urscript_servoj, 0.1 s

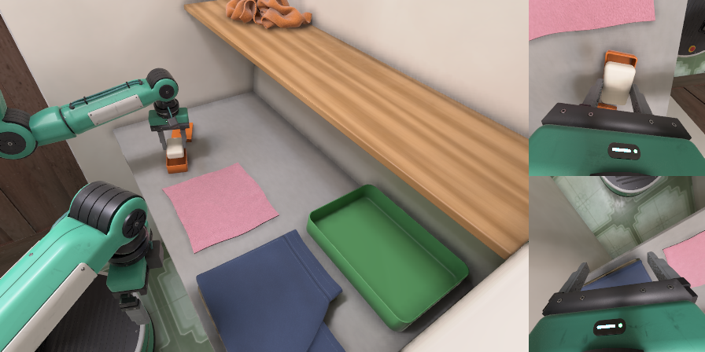R joints 31 39 -56 111 -133 95 -124, 464 -189 177, 0 0 -100, 0 100 0, 110. L joints 6 -6 18 97 -8 -100 73, 483 330 81, 0 0 -100, -100 -5 0, 51. Torso joints 876. Base. Camera 607 -471 716, 15 69 -70, 98 -17 5
servoj([0.5346, 0.6769, -0.9735, 1.9431, -2.3273, 1.6658, -2.1586]) # right
rq_move(0) # right
servoj([0.1112, -0.1128, 0.3222, 1.6858, -0.1467, -1.7524, 1.2828]) # left
rq_move(137) # left
set_torso([0.876])
set_base([0.000, 0.000, 0.0000])

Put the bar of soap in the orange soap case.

servoj([0.1035, -0.1146, 0.3201, 1.6538, -0.1458, -1.7151, 1.2808]) # left
rq_move(160) # left
